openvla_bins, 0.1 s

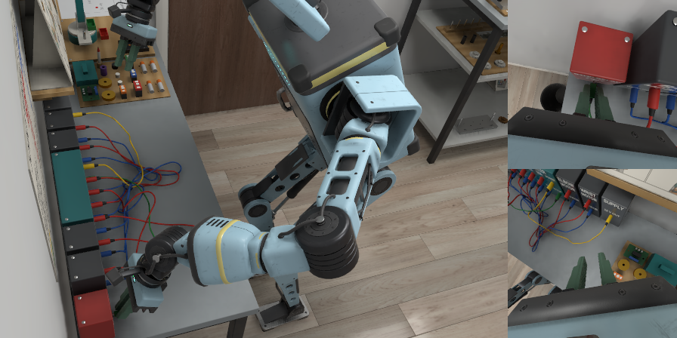R -352 -284 1491, -35 89 29, -87 -42 24, 23. L -275 295 1153, -54 69 48, -32 -70 64, 11. Base. Camera 1110, 13 -68 -72

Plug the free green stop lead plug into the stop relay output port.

128 128 128 128 128 128 53 125 128 127 128 128 129 0 128 128 128
